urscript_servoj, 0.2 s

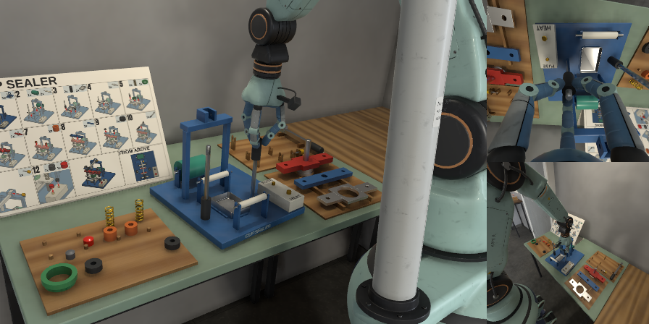R joints -3 15 119 0 37 -62, 405 28 178, 2 1 -100, 43 90 2, 15, tips 0 -14 146, 14 8 146, -15 8 146. Torso joints 280. Base. Camera -325 650 571, 71 -57 -43, -60 -80 7
servoj([-0.0591, 0.2668, 2.0713, 0.0083, 0.6505, -1.0740])
rq_move(228)
set_thumb([0.000, -0.014, 0.146])
set_index([0.014, 0.008, 0.146])
set_middle([-0.015, 0.008, 0.146])
set_torso([0.280])
set_base([0.000, 0.000, 0.0000])

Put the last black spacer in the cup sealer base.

servoj([-0.0594, 0.3116, 2.0883, 0.0085, 0.5869, -1.0741])
rq_move(254)
set_thumb([0.000, -0.005, 0.141])
set_index([0.000, 0.003, 0.139])
set_middle([-0.001, 0.000, 0.138])
